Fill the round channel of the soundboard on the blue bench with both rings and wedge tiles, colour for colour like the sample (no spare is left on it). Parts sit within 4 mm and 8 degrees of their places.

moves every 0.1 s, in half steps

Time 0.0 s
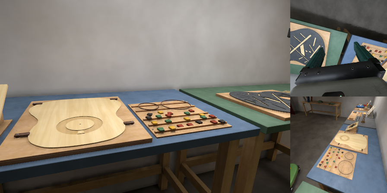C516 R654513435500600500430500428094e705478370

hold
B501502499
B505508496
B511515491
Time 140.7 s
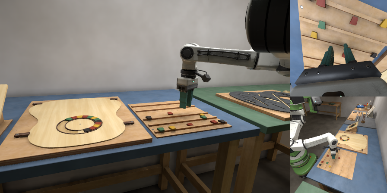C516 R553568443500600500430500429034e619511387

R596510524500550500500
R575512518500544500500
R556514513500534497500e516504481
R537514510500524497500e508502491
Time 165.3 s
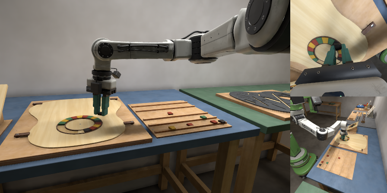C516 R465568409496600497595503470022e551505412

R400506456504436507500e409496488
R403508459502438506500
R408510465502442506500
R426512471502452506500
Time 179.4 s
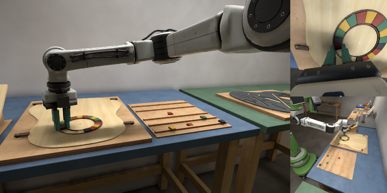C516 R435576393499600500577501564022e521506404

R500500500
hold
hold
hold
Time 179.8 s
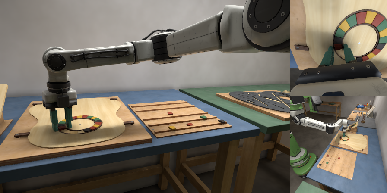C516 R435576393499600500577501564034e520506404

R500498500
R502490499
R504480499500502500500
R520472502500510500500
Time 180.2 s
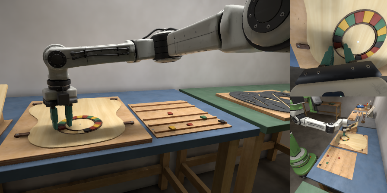C516 R436573393499600500578501563034e521505404

R542470506500520500500e540480519
R570472509500534500500e567480527
R591478509499546498500
R607484512499556498500
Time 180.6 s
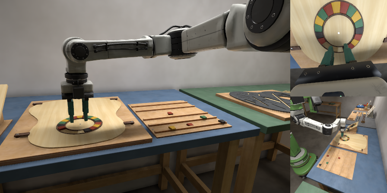C516 R452568395499600500592501539034e534502410

R615488515499564498500
R621494516499566498500e618502513
R618496516499566498500
R615498515499566498500
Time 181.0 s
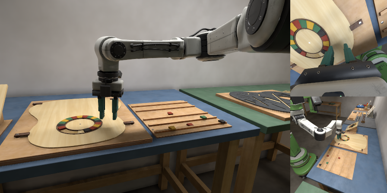C516 R477566398499600500600501491034e559503413

R614500514499566498500
R615502515500566497500
R615502518500566497500e615504471
R615502518500566500500e617502462
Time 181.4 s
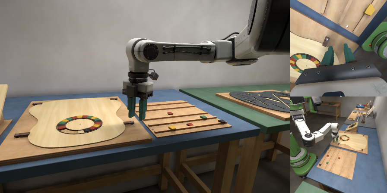C516 R502567402500600500583501445034e585505408

R614502514500566500500
R607508509499564498500
R594512509499558498500
R576514509499548498500
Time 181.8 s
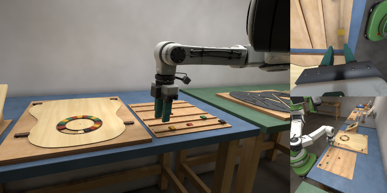C516 R523569404499600500551500414034e607507397

R559516508500536497500
R536516506502524499500
R521514503500514500500
R508510501500506500500
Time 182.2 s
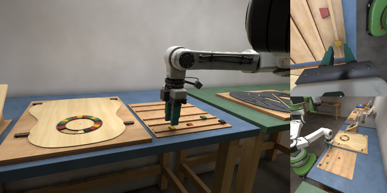C516 R531572406500600500536500407034e615510391

R501506502
hold
hold
hold
R500512500
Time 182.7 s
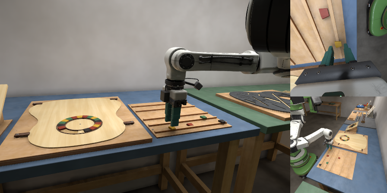C516 R531573406500600500536500407034e615511391

R500524500500498500500
R500524500
R502514499500498500500
R502506499
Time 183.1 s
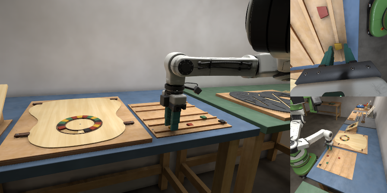C516 R531577406500600500537500407034e615513390

hold
hold
R500500500500500500479
hold
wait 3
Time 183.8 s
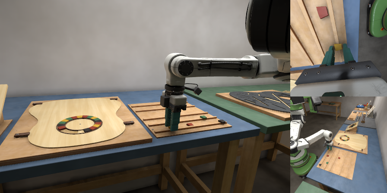C516 R531577406500600500537500407025e615513390

hold
hold
hold
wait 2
R498490501
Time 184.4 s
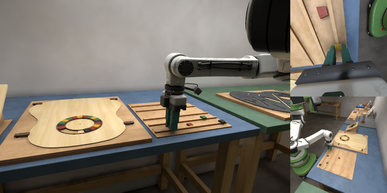C516 R531577406500600500537500407022e615513390

R494480500500498500500
R478474495500490500500
R457472492500480500500
R434474490498466501500e442476546
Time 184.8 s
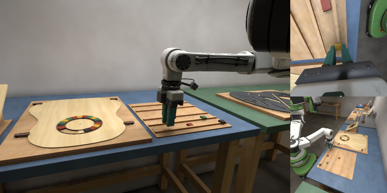C516 R526572405500600500544500410022e611511394

R420478486498454501500
R411484484498442501500
R408488484497434503500
R408492484497430503500
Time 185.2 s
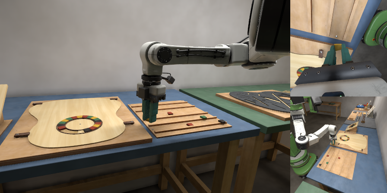C516 R507569402500600498576499435022e594507405

R408494484498430504500
R409496482500430506500
R411496481498430507500
R411496481500430506500e412490517
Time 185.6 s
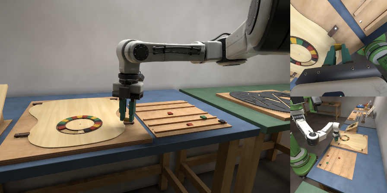C516 R488568398498600496598501483022e575506411

R411498484500430506500e409484514
R411500484500428506500
R412500483500430506500
R412502483501430507500
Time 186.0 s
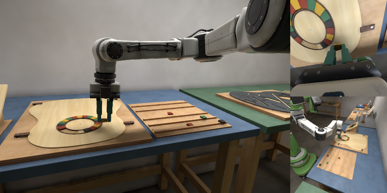C516 R471568395497600494596504529022e555503412

R412506485499430508500
R411506484499434508500
R412506483501440507500e416498484
R425510485502450506500e426494484
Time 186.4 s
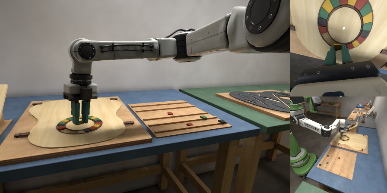C516 R449569391496600492566509575022e537504410

R443512491501462504500
R462514493500476503500
R478512495500486503500
R490508498
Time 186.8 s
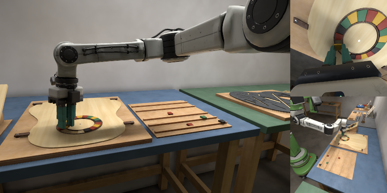C516 R441572389495599491550510586022e528505407

R497504500
hold
hold
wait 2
R500506500
